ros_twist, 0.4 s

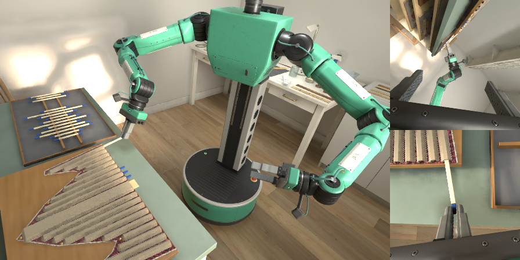R 657 -183 55, 49 -5 -87, -9 -100 0, 7. L 566 337 126, 26 -96 -8, 57 8 82, 110. Base. Camera 1116 455 628, -69 -45 -57, -59 80 8

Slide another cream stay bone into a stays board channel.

right_twist: {linear: {x: 0.175, y: -0.018, z: -0.008}, angular: {x: 0.00, y: 0.00, z: 0.00}}
right_gripper: {position: 0.000}
left_twist: {linear: {x: 0.000, y: 0.001, z: 0.000}, angular: {x: 0.00, y: 0.00, z: 0.00}}
left_gripper: {position: 0.110}
cmd_vel: {linear: {x: 0.000, y: 0.000}, angular: {z: 0.000}}
